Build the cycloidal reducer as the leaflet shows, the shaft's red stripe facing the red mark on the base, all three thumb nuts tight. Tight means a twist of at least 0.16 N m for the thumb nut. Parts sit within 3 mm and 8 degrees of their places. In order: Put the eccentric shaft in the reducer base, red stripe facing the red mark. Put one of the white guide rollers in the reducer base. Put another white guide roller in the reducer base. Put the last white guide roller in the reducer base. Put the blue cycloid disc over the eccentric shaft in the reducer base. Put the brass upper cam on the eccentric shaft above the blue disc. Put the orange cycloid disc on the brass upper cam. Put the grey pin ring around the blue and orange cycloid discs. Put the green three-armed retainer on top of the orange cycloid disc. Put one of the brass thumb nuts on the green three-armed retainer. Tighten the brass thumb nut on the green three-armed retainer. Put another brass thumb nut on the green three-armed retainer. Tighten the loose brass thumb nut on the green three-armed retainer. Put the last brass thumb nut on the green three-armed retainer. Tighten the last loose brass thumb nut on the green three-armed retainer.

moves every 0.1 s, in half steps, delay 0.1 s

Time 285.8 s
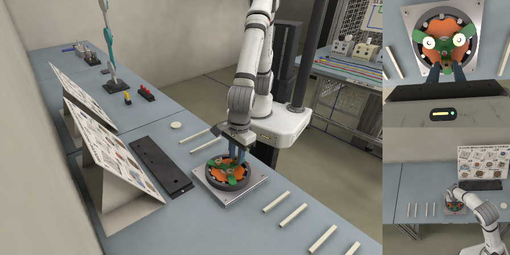C534 R535640400500600500424500565029e563523468

hold
hold
R500500500500500500484
hold
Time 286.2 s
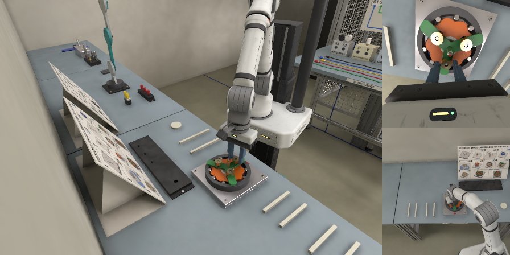C534 R535640400500600500421500562024e563523468

hold
hold
R500498500500508500500
R500498500500546500500
